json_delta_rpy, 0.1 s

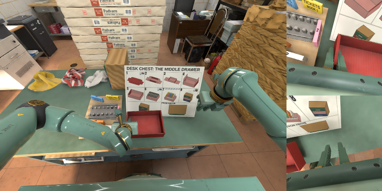R 394 -290 165, 17 1 -98, -2 -100 -1, 20. L 391 72 69, 72 1 -69, 1 -100 0, 6. Base. Head -2 50. Camera 129 -2 589, 64 -2 -77, -3 -100 0

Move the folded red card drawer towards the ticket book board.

{"left": {"position": {"x": -1.4, "y": 0.1, "z": -12.0}}, "base": {"forward": -0.1, "left": -0.3, "turn_left": 0.0}}
